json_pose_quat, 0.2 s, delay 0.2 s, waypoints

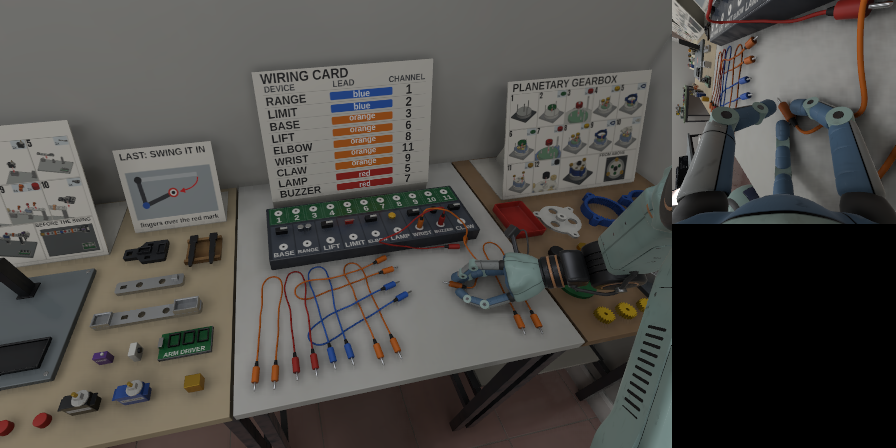R 395 -141 18, 37 74 -55, -25 -49 -83, 20, tips 0 -19 146, 16 8 146, -16 8 146. Base. Camera 62 195 598, 68 -13 -72, -19 -98 0
{"arm": {"position": [0.395, -0.141, 0.018], "rotation": [0.459, -0.857, 0.206, -0.107], "gripper": 0.020, "thumb": [0.000, -0.019, 0.146], "index": [0.016, 0.008, 0.146], "middle": [-0.016, 0.008, 0.146]}, "base": [0.000, 0.000, 0.000]}

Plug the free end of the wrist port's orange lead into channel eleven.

{"arm": {"position": [0.395, -0.140, 0.015], "rotation": [0.458, -0.859, 0.201, -0.108], "gripper": 0.024, "index": [0.017, 0.012, 0.147], "middle": [-0.017, 0.012, 0.147]}, "base": [-0.001, 0.001, 0.000]}
